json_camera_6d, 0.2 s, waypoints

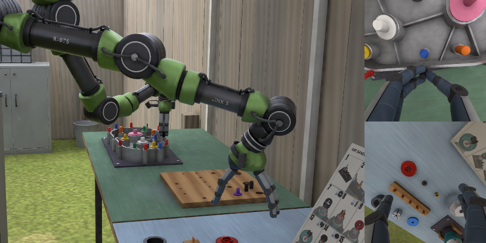R 149 198 1210, -3 98 19, 90 11 -42, 126, tips 0 -75 146, 12 74 147, -12 74 147. L -78 45 2170, -4 99 12, 5 -12 99, 0, tips 0 9 145, 12 -8 147, -12 -6 146. Base. Camera 567, 3 -98 -20
{"right": {"position": [0.149, 0.198, 1.210], "rotation": [0.436, -0.163, 0.885, 0.899, 0.111, -0.423], "gripper": 0.126, "thumb": [0.000, -0.075, 0.146], "index": [0.012, 0.074, 0.147], "middle": [-0.012, 0.074, 0.147]}, "left": {"position": [-0.078, 0.045, 2.170], "rotation": [-0.998, -0.049, 0.043, 0.049, -0.121, 0.991], "gripper": 0.000, "thumb": [0.000, 0.009, 0.145], "index": [0.012, -0.008, 0.147], "middle": [-0.012, -0.006, 0.146]}, "base": [0.000, 0.000, 0.000]}

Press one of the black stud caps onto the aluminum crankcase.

{"right": {"position": [0.149, 0.198, 1.210], "rotation": [0.436, -0.163, 0.885, 0.899, 0.112, -0.422], "gripper": 0.126, "thumb": [0.000, -0.075, 0.146], "index": [0.012, 0.074, 0.147], "middle": [-0.012, 0.074, 0.147]}, "left": {"position": [-0.077, 0.043, 2.169], "rotation": [-0.998, -0.048, 0.044, 0.049, -0.121, 0.991], "gripper": 0.000, "thumb": [0.000, 0.008, 0.145], "index": [0.012, -0.008, 0.146], "middle": [-0.012, -0.007, 0.146]}, "base": [0.000, 0.000, 0.000]}
